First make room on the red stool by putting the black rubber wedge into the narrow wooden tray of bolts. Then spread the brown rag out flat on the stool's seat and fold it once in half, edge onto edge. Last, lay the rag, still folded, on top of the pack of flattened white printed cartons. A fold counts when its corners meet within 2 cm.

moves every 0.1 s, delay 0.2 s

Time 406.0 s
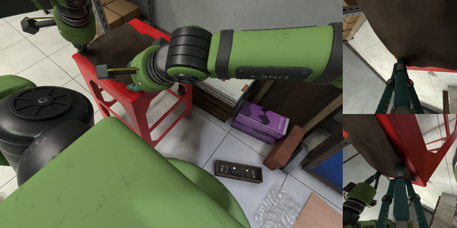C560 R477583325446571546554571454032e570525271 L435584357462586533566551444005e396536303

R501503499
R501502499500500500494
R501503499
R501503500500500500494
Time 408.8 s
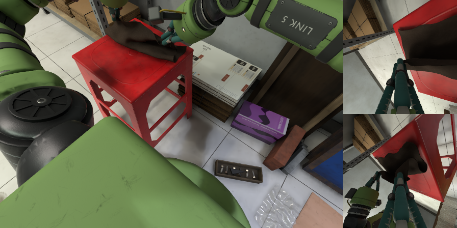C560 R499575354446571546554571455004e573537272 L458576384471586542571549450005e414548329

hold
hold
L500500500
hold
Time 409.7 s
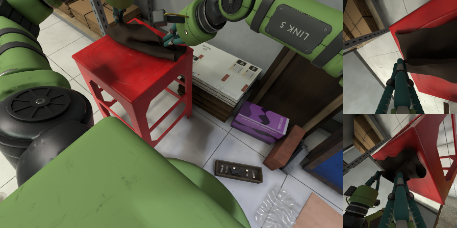C560 R500575355443569545551573454004e573539273 L460576386468586539570549448005e419550333

R517453515494503524500 L521454522517500486500
R521456519494503524500 L526456526519500485500
R518474517495503519500 L524474524512500490500
R513497513 L518496518503500498500
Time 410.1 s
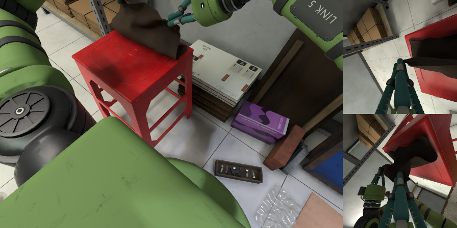C560 R504562358429557543532579448004e575542272 L465563391478583551576547455005e420546334

R506519507499500503500 L511518511494500506500
R503531504501500497500 L505531505488500511500
R502536502503499491500 L502536501485500513500
R500537501504498485500 L501538500484500513500
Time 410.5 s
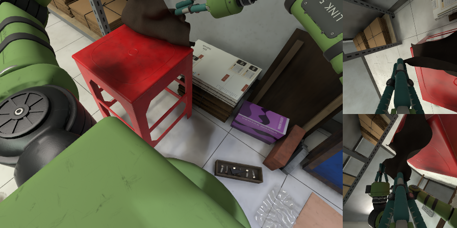C560 R508562362424549542522581445003e573547273 L471562397479583552576547456004e427546338

R500538500505497481500 L500538500484500513500e520504509
R499536499505497479500 L500538500485500513500e520501509
R500527500504498483500 L500528500488501510500e515500507
R500516500 Le508498503
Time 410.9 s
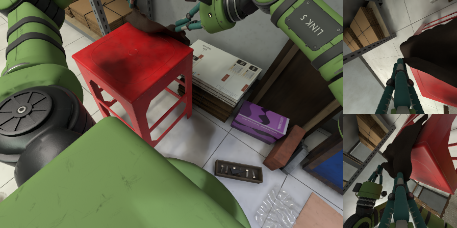C560 R508574363432560543537578450003e573548274 L471575397466587537569550447004e433548342

L500506500
hold
hold
hold
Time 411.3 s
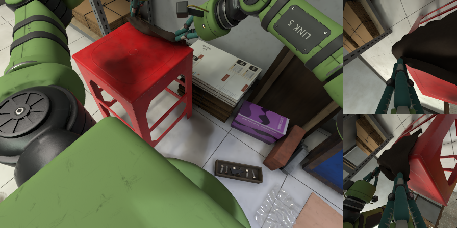C560 R508578363438565544544575451003e572547274 L471579397462587532566550443004e435547343

hold
R500500500501500500500
hold
hold
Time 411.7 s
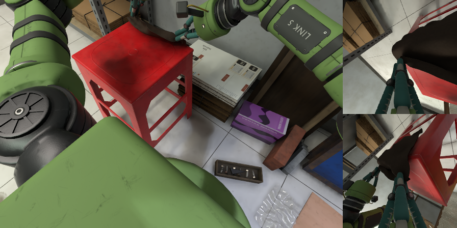C560 R508578363438565544545575452003e572547274 L471579397462587532566549443004e435547343

hold
hold
hold
hold
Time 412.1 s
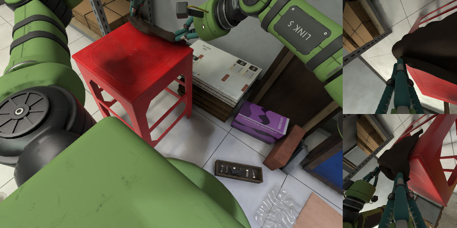C560 R508578363438565544545576452003e572547274 L471578397462587532566549443004e435547343

hold
hold
R497489496501500493500 L497490497506499495500
R494480492503500487500 L493480492512499490500
R486473483503500487500 L485473483517500486500
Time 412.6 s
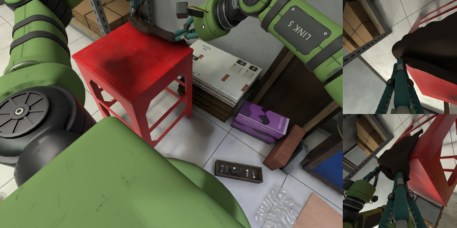C560 R508578362438565544545575452003e572547274 L471578397463587533566550444004e435547342

R480475475502500491500 L477475474519500484500
R474484466 L469484466519500484500
R470492460 L464492460518500484500
R467501456500499500500 L460500455515500486500
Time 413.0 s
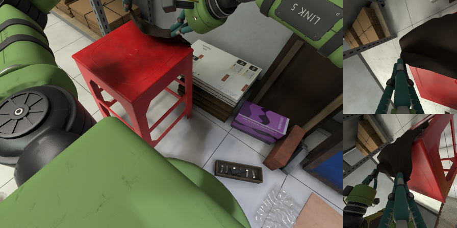C560 R504570357446571546554571454003e572538273 L466571391475584548573549453004e424547337

R465508454e505477492 L459507453511500489500
R464513454e500478494 L460513453504500496500
R464516454e496478495 L461517454497500502500e468503443
R467519456 L463519457490500508500e480504460
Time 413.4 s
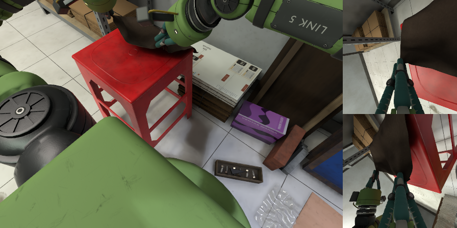C560 R492571342446571546554571454003e575529270 L452572376487578562580545461004e399547311

R469521459 L464520459485500512500e489502473
R472522463 L468521464481500515500e494494485
R474521467 L471520468480500516500e498485492
R480519474 L477518475480500517500e504478504
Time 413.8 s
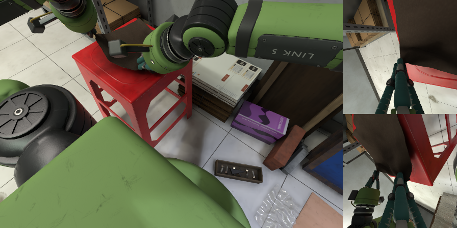C560 R481577329446571546554571455003e572524269 L440578363479583552575548455004e393547300

R485516481 L483516482481500516500e507478512
R492512489 L491512489486500512500e506484513
R496507495500500500514 L496509495e505489509
R497501498
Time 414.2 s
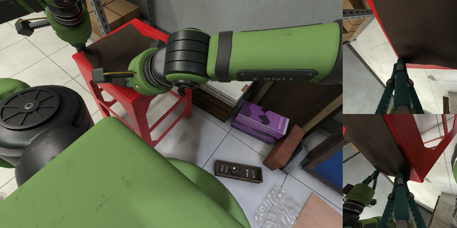C560 R476583322446571546554571454003e569523270 L434583356464587534567550445004e395541301

R498497500500500500526
R497495502
R498494503500500500511
R497490503
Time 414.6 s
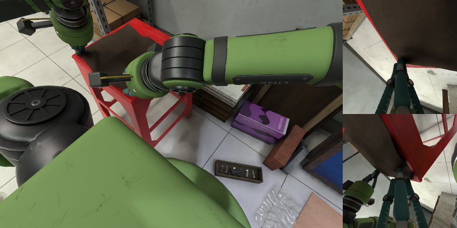C560 R475582321446571546554571455036e568522270 L434584355462587532566550443004e395539302

R498485502500500500500
R499482501
R500482500
R500487500
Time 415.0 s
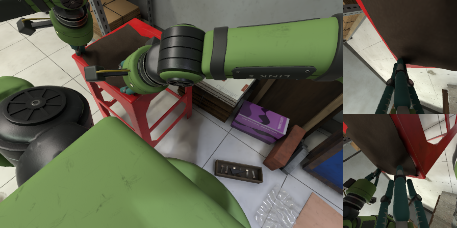C560 R474579322446571546554571454038e568522270 L434584355462587532566550443004e395539302

R500492500500500500497
R500497500
hold
hold
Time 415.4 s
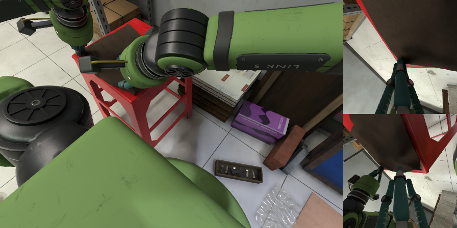C560 R474575322446571546554571454035e568519269 L434584355462587532566550443004e395539302

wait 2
R503510498
R505519496
R505523496
R503520497
R501514499
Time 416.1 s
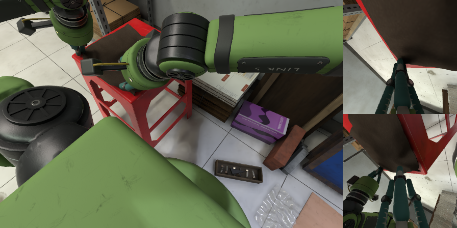C560 R475577322446571546554571454035e569520269 L434584355462587532566550443004e395539302

hold
R500504500
hold
hold
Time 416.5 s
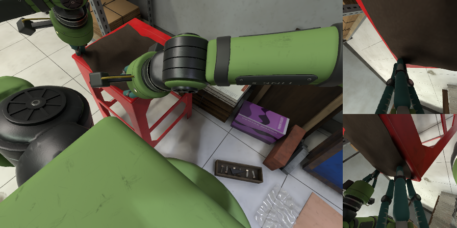C560 R476582321446570546554571455035e569523270 L434584355462587532566550443004e395539302

R500503500499500500497
hold
R500503500499500500495
hold
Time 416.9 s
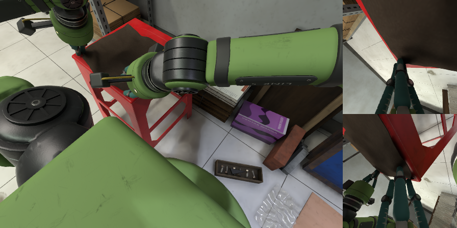C560 R476582321446570546554571455032e569523270 L434584355462587532566550443004e395539302

R501503499500500500495
hold
R501503499500500500494
R501504499
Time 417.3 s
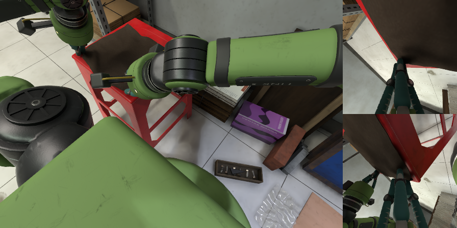C560 R476583321446570546554571455021e569523270 L434584355462587532566550443004e395539302

R501503499499500500495
R501504499
R501503499500500500492
R501504499
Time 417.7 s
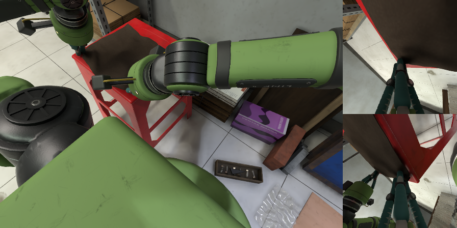C560 R476584321446570546554571455009e570523270 L434584355462587532566550443004e395539302

R501504499
hold
hold
hold
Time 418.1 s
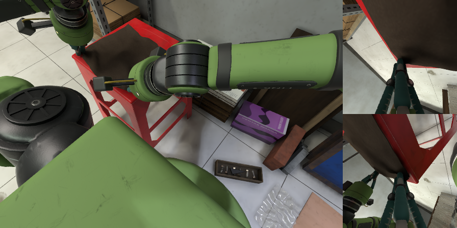C560 R477584320446570546554571455004e570524270 L434584355462587532566550443004e395539302

R505493505495500506500 L504492506506499495500e498494493
R510481511492500513500 L510481512512499489500e496493487
R517466520490501520500 L517468519518500485500
R521456525490502523500 L522460524520500483500
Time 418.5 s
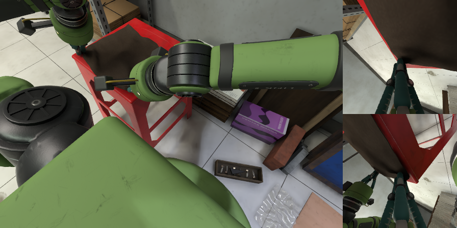C560 R478583321443569544550572452004e573525269 L435582357465587536568550446004e395538301

R524454529489503523500 L526457528520500483500
R526457531490503522500 L528457531520500484500
R527464533492502516500 L530464533516500487500
R528474533 L531473534512500491500
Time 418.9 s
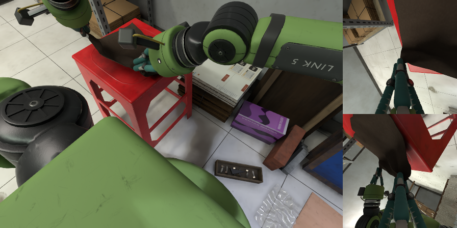C560 R485569330428558538531576443004e583534267 L442570365481582554577547457004e394539300

R528489534 L531489534503500498500
R527504532501500500500 L530504533495500504500
R524519530504499494500 L528519531488500510500
R521530526507498487500 L526531527484500514500
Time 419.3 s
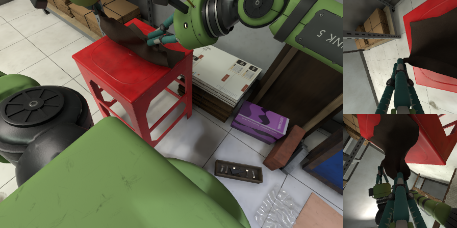C560 R494563340424554537524576440004e584542268 L452564375485579559580545460004e401541313

R516537521509498481500 L521539521482500516500
R512539515510498479500 L516541515482500516500
R508530510508499484500 L509531509487500511500
hold
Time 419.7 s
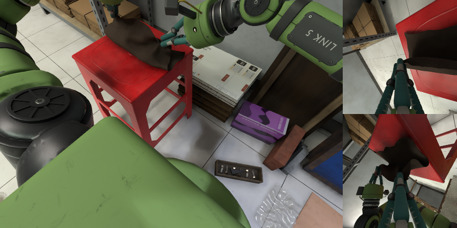C560 R499572347431561539536576445004e581544269 L459572383474585546573548452004e412547327

R502506501502500496500
R500501500
hold
hold
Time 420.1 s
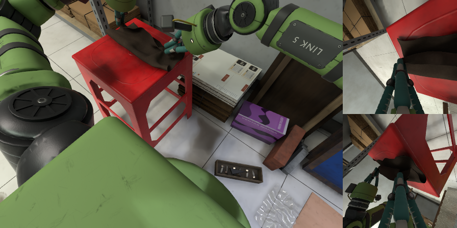C560 R501578349438566542544574450004e580543270 L460578384468586539570549448004e419551333

R500500500 L500500500
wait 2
R501494500498500503500e499500500 L502491501501500500500e500493500
R502488501496500508500e500500500 L504481503502500498500e501487501
R503480501494501512500e503506499 L506469505505500496500e501484499
R504474502494501514500 L508461507510500491500e498485497
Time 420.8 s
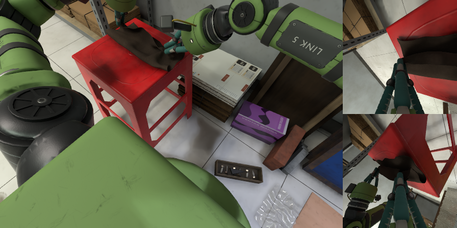C560 R501577349437565542544574449004e580543270 L461578384468586539570549448004e419549334

R504471502494501513500 L511456510515500488500
R505470504 L516454513518500485500
R505475504 L518462515517500486500
R504489503 L515483513508500493500
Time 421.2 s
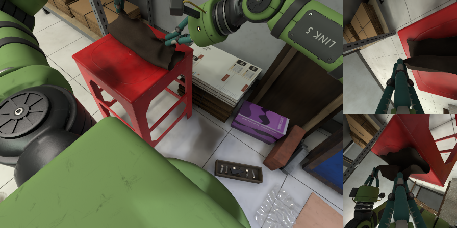C560 R502569349428559538532576444004e581545270 L463565387476584548574548453004e418545333

R503504502 L510505509499500501500
R502515501 L506524505490500509500
R501521501501500499500 L503533502486500512500
R501523500503500494500 L501536501485500513500
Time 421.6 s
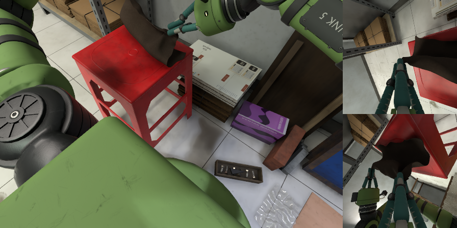C560 R503566350427558538531576443004e581545270 L468560391482581555578546457004e421545335

R500525500505499489500 L500537500484500513500
R500524500507499485500 L501537500484500513500e519501510
R500522500507499485500 L501533500486500512500e519497510
R500515500505499489500 L501522500490500509500
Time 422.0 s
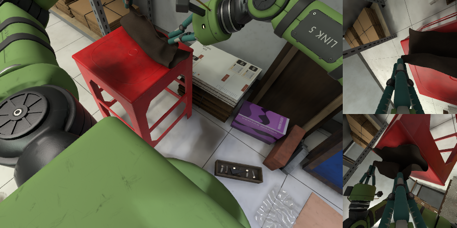C560 R503573350431561539536576446004e581545270 L468571391470586541571549449004e427546339

hold
hold
hold
hold
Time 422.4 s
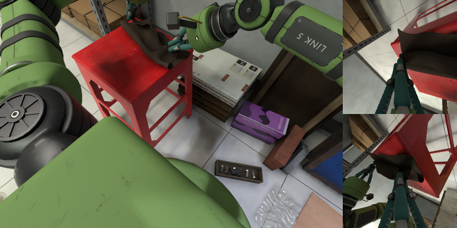C560 R503578350438566542545574450004e580543270 L469578391462587532566550444004e431545341

hold
R500506500504500494500 L504507501
R501513501506500488500 L508514502
R500518501506500488500 L511519502
R501518501 L510518501
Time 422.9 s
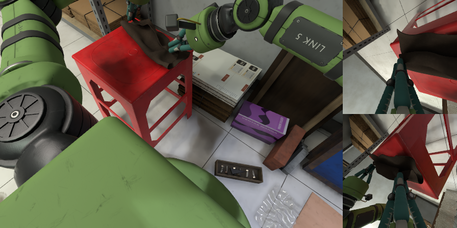C560 R503579350441568544549573452004e580542270 L470580391462587532566550444004e431546341

R501513501 L506513500
R500508501 L501508498
R497505501 L492506493
R494503501 L481506487
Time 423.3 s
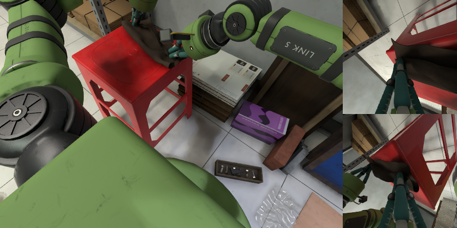C560 R504584351446570546554571454004e579542270 L472584391461586532566550444004e433547342

R492503500 L472506482
R490503500 L469506481
R492502500 L475505485
L484502490499500500500
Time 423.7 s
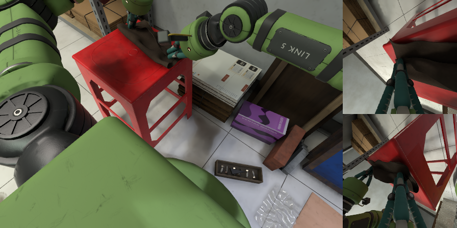C560 R502584351446570546554571455004e577542271 L466584387462586533566550445004e426547338

L494493496501500498500
L501482501504500496500
L507471505508500493500
L511466508510500491500
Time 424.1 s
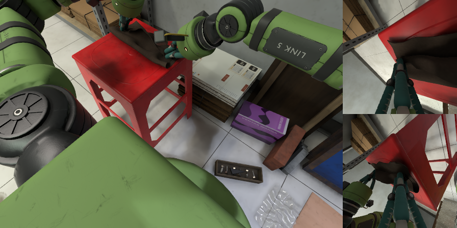C560 R501584351446570546554571454004e577541271 L462582385464587534567550445004e422547336

L513470509510500492500
L513479509507500494500
L511494507501500500500
L508509505495500505500
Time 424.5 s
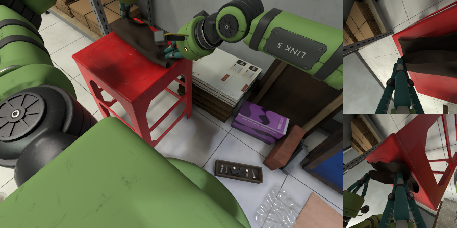C560 R501584351446570546554571454004e577541271 L466573387471586542571549449004e422546335

L504521503490500509500
L502526501488500510500e518500510
L500521500491500508500
hold
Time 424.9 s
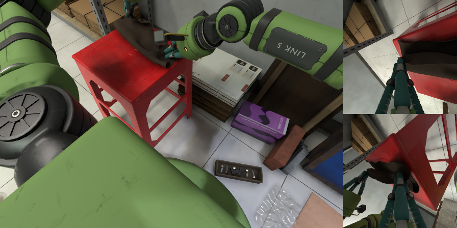C560 R501584351446570546554571454004e577541271 L468577389465587536568550446004e427546339

hold
L500501500499500500500
hold
hold
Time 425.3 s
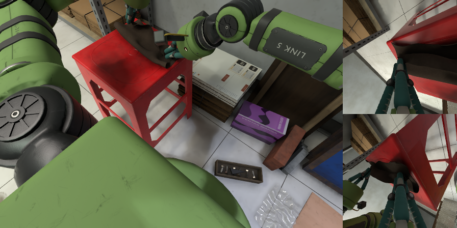C560 R501584351446570546554571454004e577541271 L468580389462587532566550444004e429546340

hold
R500501500 L500501501
R504497499 L501506504
R508493498 L501511507
R509494499 L501513506
